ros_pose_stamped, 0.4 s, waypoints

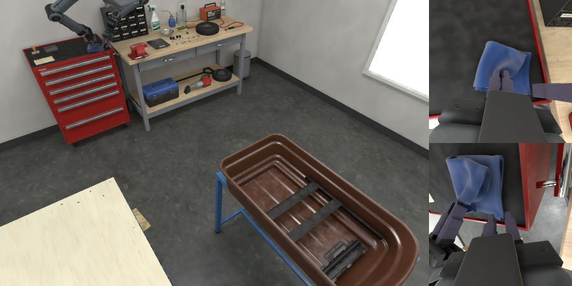R 409 -16 1001, 26 45 -85, -34 -78 -52, 22. L 474 63 1023, 55 -39 -74, -58 -82 0, 7. Base. Camera -1779 1496 2049, 40 -62 -68, -84 -55 0
right_pose: {position: {x: 0.4088, y: -0.0160, z: 1.0015}, orientation: {x: -0.941, y: 0.203, z: -0.084, w: 0.258}}
right_gripper: {position: 0.0217}
left_pose: {position: {x: 0.4744, y: 0.0631, z: 1.0232}, orientation: {x: 0.889, y: -0.281, z: 0.344, w: 0.111}}
left_gripper: {position: 0.0071}
base: {forward: 0.0000, left: 0.0000, turn_left: 0.000}

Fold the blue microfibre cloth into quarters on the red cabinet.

right_pose: {position: {x: 0.4094, y: -0.0075, z: 0.9815}, orientation: {x: -0.940, y: 0.205, z: -0.083, w: 0.259}}
left_pose: {position: {x: 0.4743, y: 0.0632, z: 1.0236}, orientation: {x: 0.890, y: -0.278, z: 0.346, w: 0.106}}
left_gripper: {position: 0.0058}
base: {forward: -0.0001, left: -0.0002, turn_left: 0.000}
